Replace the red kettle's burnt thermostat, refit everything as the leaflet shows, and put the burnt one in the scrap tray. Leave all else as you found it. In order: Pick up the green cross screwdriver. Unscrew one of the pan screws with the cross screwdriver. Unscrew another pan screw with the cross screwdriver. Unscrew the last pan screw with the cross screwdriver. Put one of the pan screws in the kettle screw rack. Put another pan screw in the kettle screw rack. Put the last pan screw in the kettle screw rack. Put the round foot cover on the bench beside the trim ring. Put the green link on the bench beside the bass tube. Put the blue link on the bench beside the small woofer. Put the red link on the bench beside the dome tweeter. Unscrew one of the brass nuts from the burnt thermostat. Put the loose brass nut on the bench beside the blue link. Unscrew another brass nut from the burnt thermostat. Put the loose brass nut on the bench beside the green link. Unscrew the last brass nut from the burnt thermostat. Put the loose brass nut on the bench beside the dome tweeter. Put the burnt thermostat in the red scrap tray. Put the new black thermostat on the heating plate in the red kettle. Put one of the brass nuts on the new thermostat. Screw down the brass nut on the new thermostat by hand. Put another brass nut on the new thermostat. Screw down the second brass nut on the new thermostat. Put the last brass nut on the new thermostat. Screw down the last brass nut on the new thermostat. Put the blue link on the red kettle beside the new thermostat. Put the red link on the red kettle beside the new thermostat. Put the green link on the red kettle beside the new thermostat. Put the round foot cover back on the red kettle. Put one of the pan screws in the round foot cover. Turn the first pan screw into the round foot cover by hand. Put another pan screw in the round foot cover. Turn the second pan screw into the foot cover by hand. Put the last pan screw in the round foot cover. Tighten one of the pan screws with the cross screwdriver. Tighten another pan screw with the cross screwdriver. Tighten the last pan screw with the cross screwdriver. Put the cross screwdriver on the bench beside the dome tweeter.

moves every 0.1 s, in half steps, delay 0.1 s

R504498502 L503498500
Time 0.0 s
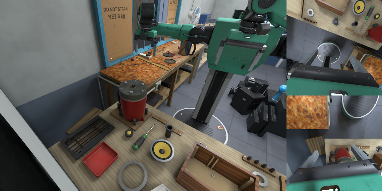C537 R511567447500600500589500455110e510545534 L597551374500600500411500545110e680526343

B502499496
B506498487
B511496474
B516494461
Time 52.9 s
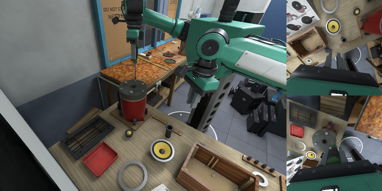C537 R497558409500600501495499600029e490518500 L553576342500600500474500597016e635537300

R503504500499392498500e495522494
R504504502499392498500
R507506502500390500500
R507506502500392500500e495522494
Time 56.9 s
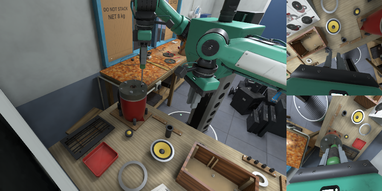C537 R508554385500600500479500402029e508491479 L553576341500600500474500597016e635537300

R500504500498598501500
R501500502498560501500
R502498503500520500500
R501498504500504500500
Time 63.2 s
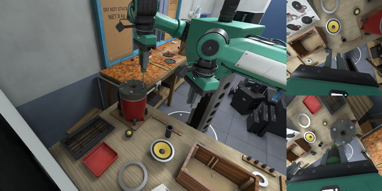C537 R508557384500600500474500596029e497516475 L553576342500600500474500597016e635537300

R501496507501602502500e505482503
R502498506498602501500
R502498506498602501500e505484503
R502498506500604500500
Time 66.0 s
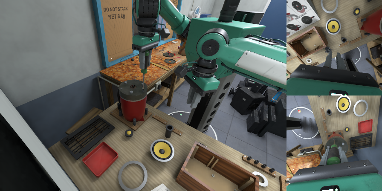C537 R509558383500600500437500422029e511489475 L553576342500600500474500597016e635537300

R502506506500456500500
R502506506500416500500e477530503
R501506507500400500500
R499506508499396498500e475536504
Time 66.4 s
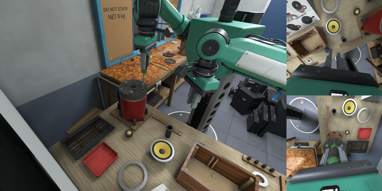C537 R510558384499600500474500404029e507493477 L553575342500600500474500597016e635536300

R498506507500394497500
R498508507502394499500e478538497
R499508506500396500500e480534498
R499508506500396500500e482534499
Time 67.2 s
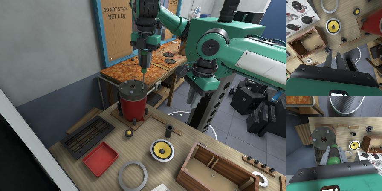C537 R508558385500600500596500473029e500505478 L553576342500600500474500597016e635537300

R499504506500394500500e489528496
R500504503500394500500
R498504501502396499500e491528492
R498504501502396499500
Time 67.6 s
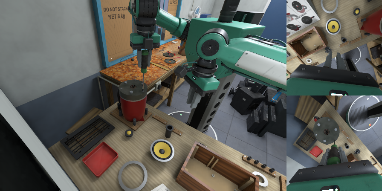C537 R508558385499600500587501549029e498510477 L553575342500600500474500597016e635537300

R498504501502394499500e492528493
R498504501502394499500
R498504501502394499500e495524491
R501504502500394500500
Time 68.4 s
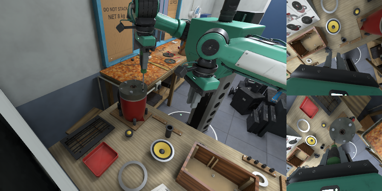C537 R508558383500600500451500587029e496518475 L553576342500600500474500597016e635537300

R500498503500438500500
R500492503500478500500
R498490504
R501492504501506502500e504488499
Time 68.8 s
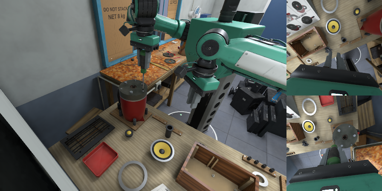C537 R508558383500600500423500563029e496520474 L553576341500600500474500597016e635537300

R501496504500542500500
R499496506500582500500
R498498507500600500500e502488503
R498498507498602501500
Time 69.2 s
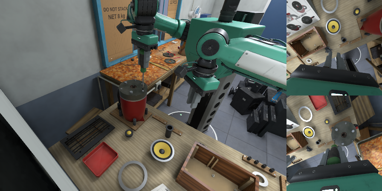C537 R507557384500600500455500589029e496517475 L553576342500600500474500597016e635536300

R501498507498602501500e504484505
R503496507500602500500
R503496507500602500500e506482501
R502498506500604500500e505482503
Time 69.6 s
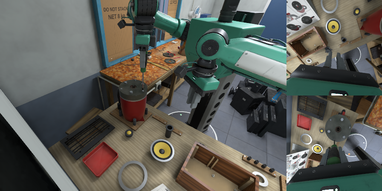C537 R507557384500600500531500595029e497513477 L553576342500600500474500597016e635537300

R502498506500604500500
R502500506500604500500e507482502
R504498505500602500500
R505496503500602500500e510480500
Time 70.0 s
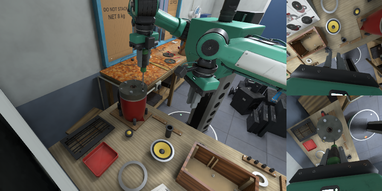C537 R508557385500600500589500545029e499508478 L553576342500600500474500597016e635536300

R508498504500602500500
R507496502498604501500e512478498
R505496503500604500500
R504496502500602500500e513476497
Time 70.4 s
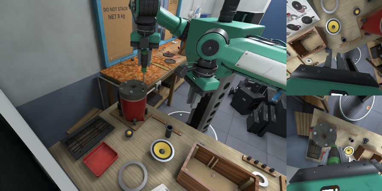C537 R509557385499600501595501469029e501503478 L553576341500600500474500597016e635537300

R504498502498604501500
R504498502498604501500e516474498
R503498500499602498500
R502496499499602498500e518474493
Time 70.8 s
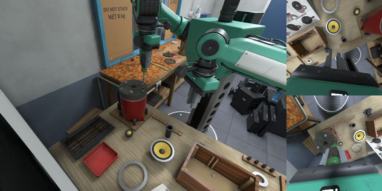C537 R509557385500600501545501411029e504497478 L553576342500600500474500597016e635537300

R500496500500602500500
R502496499498602501500
R502498499498604501500e524472491
R501500502500596500500
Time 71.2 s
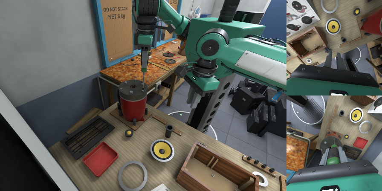C537 R509557384500600500469500405029e509490476 L553576342500600500474500597016e635537300

R501502502500558500500
R500506503500520500500
R501508504
R504506505
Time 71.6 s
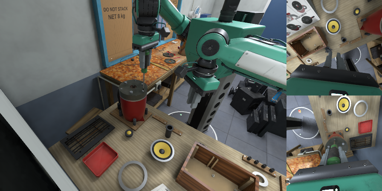C537 R509558383500600500437500423029e511489476 L553576341500600500474500597016e635536300

hold
hold
hold
R501504504502456499500e489518496
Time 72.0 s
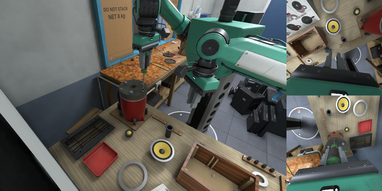C537 R509558383499600500437499423029e511488476 L553576342500600500474500597016e635537300

R502504506502412499500
R501504507500398497500e474536503
R499504508500394497500
R499506508500394500500
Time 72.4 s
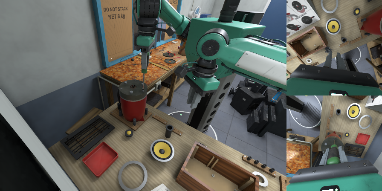C537 R509558384500600500493500400029e506494477 L553576342500600500474500597016e635537300

R501506507500396500500e479534499
R498506507502396499500
R497506505502394499500e482534497
R497506505502394499500
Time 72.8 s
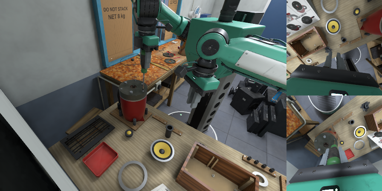C537 R509558385500600500565500424029e502500478 L553576342500600500474500597016e635536300

R498506504502394499500e486534496
R498506504500396500500
R498506504500396500500e486532496
R495506504502394499500
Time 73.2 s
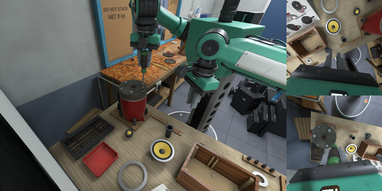C537 R508558385499600500600501493029e499506478 L553576342500600500474500597016e635537300

R495506504502396499500e489530493
R497506502500396500500
R498506501500394500500e492526493
R498506501500394500500
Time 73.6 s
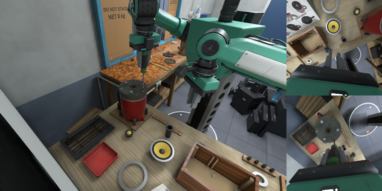C537 R508558385500600500576500565029e498511477 L553576342500600500474500597016e635537300

R498506501500396500500
R500506500500394500500e495524491
R500506500500394500500
R500506500500396500500e497520490
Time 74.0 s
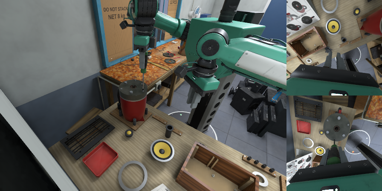C537 R507558384500600500507500600029e497516476 L553576342500600500474500597016e635537300

R500506500500394500500
R502506499500394500500
R502504499500402500500e498518488
R501498502500440500500
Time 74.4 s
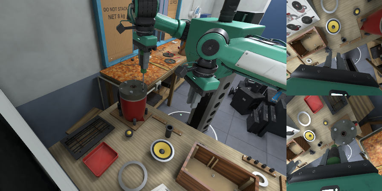C537 R508558383500600500435500576029e496519474 L553575342500600500474500597016e635537300

R500492503500478500500
R500490503
R501490504498506501500
R501494504498542501500
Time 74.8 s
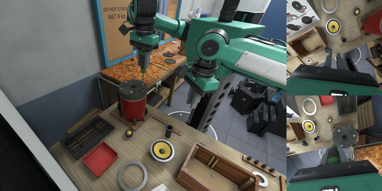C537 R507557383500600500423500564029e496518474 L553576342500600500474500597016e635536300

R499496506500582500500e503490500
R498498507500600500500
R499500506500602500500e504484502
R501500507500602500500
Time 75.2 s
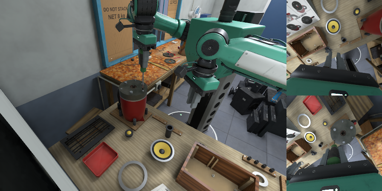C537 R507557383500600500473500596029e497515475 L553576342500600500474500597016e635536300

R501496507500602500500
R501496507500604500500e505482503
R501498507500604500500
R503498507500604500500e507480502
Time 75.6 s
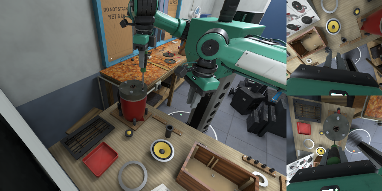C537 R507557384500600500549500587029e497511477 L553576342500600500474500597016e635536300

R503498507500602500500e508480501
R505496506500602500500e508480501
R505498503500604500500e510480500
R505498503500602500500
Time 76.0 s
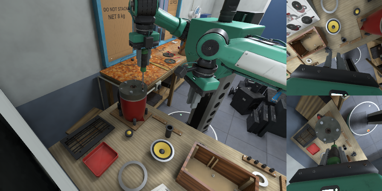C537 R508557385500600500596500527029e499506478 L553576342500600500474500597016e635537300

R505498503500602500500e510478500
R505496503500602500500
R504496502498604501500
R503498500498604501500e515476496
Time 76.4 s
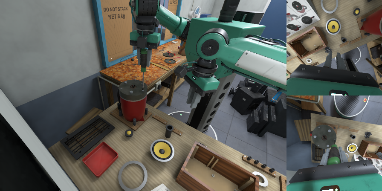C537 R509557385500600501587500451029e502501478 L553575342500600500474500597016e635536300

R503498500500602500500
R503498500500604500500e518474493
R503498500498602501500
R503498500498602501500e521474494
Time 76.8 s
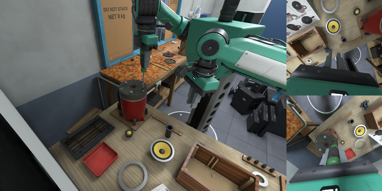C537 R509557384500600501527501404029e506495477 L553576341500600500474500597016e635536300

R501500502499604498500
R500498500500604500500e522474490
R500498500500594500500
R501500502498560501500
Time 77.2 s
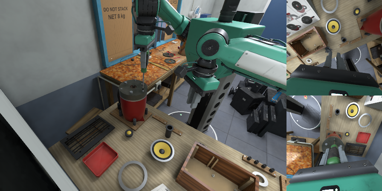C537 R509557384500600501452501412029e510489476 L553575342500600500474500597016e635536300

R502502503
R500506503
R500506503500500500500
R500504503
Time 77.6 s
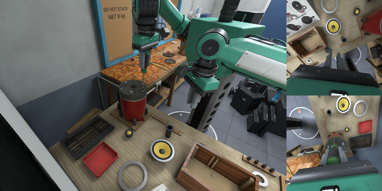C537 R509558383500600500437500422029e511489476 L553575342500600500474500597016e635536300

hold
hold
R501506504500456500500e490514497
R502506506500412500500
R503506507500396500500
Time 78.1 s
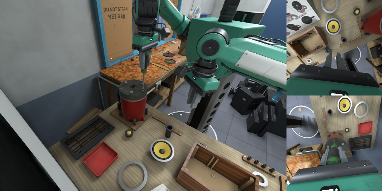C537 R509558383500600500455500411029e509491476 L553575342500600500474500597016e635536300

R501506507500396500500e477536503
R499506508502396499500
R498506507502394499500e479536499
R498506507502394499500
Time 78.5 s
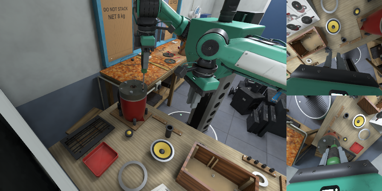C537 R509558384499600500531500405029e504497478 L553576342500600500474500597016e635537300

R498504507500394500500e482532499
R498504507500394500500
R497506505500396500500e485532497
R497506502502396499500
